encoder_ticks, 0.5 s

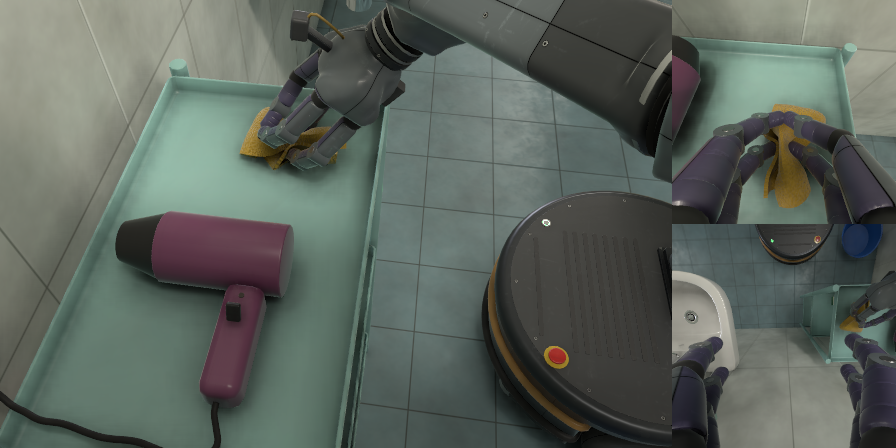R joints 113 30 -93 85 109 -100 -34, 680 -90 1123, 0 0 -100, 0 100 0, 151, tips 22 -87 176, 22 87 176, -22 87 176, -22 -87 176. L joints 91 59 -104 111 -132 58 -20, 678 198 838, 64 3 -77, 5 -100 1, 0, tips 22 7 176, 22 -7 177, -22 -15 177, -22 13 177. Torso joints 571. Camera 538 698 1356, 9 -58 -81, -99 -15 -1
3329,2386,994,3012,3287,908,1663,151,22,-87,176,22,87,176,-22,87,176,-22,-87,176,3086,2724,862,3308,545,2707,1821,0,22,7,176,22,-7,177,-22,-15,177,-22,13,177,571

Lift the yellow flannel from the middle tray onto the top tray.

3327,2387,993,3013,3286,910,1663,151,22,-87,176,22,87,176,-22,87,176,-22,-87,176,3116,2738,877,3333,501,2716,1839,0,22,-3,172,22,9,169,-22,1,171,-22,-3,171,573
